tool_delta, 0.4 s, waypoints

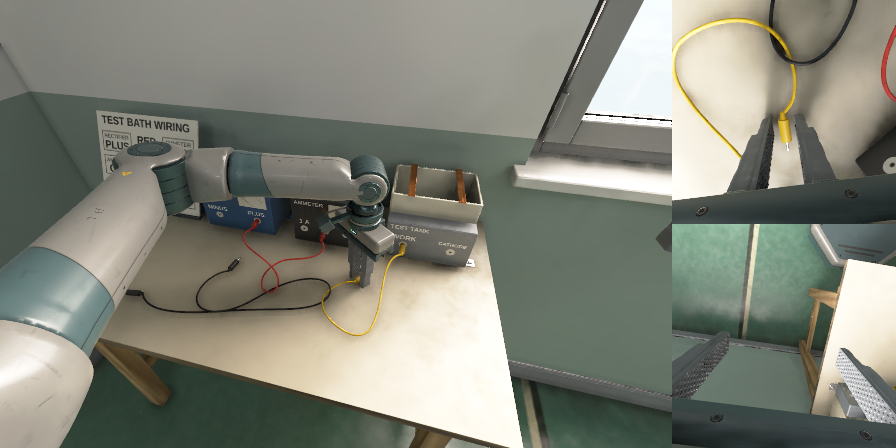R 464 248 248, 0 100 0, -97 0 23, 128. L 53 547 457, 0 100 0, -60 0 80, 26. Base. Head 14 40. Camera 1362, 0 65 76, 100 0 0

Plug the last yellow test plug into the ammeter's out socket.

R500500500500500500500 L500500500500500500474 B500500500
